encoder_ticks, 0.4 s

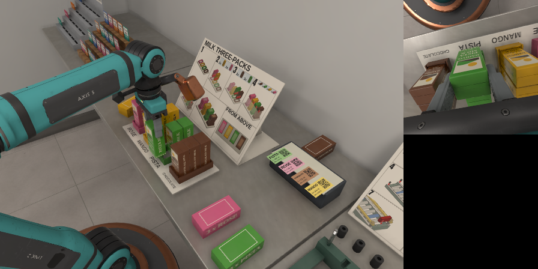R joints -20 -31 122 0 89 18, 327 94 147, 0 0 -100, -2 100 0, 48. Base. Camera 80 -555 694, 42 64 -64, 84 -54 0
1825,1694,3440,2045,3056,2256,48,0,0,2048

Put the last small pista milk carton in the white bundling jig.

1836,1718,3429,2046,3043,2245,44,0,0,2048
